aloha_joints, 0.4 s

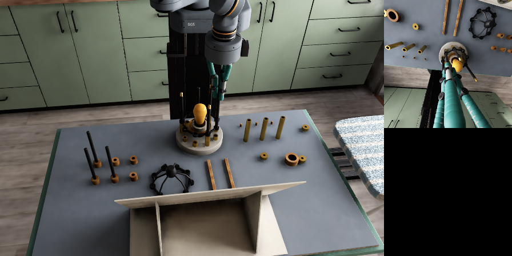R joints 46 -75 29 113 -11 45 -40, 466 53 233, -1 0 -100, 84 -54 -1, 9. Torso joints 881. Base. Camera 1279 -61 863, -72 3 -69, 3 100 1
[0.800, -1.305, 0.514, 1.968, -0.193, 0.778, -0.706, 0.07, 0.881, 0.000, 0.000, 0.000]

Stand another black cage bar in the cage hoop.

[0.813, -1.317, 0.583, 1.982, -0.164, 0.679, -0.681, 0.05, 0.881, 0.000, 0.000, 0.000]
